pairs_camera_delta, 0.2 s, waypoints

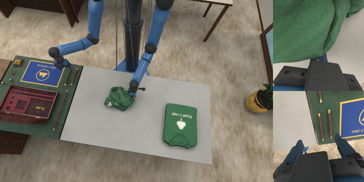R -581 -182 1316, -4 38 92, -99 -14 1, 94. L -30 37 1481, -4 38 92, 14 -91 39, 4. Base. Camera 1396, 4 -38 -92

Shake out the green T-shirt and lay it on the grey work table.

R: position x=+0 y=+0 z=+0 | L: position x=+0 y=+1 z=+3 rotation rx=-0.1 ry=+0.2 rz=-0.2 grip=-4 | base forward=+0 left=+0 turn_left=+0.0
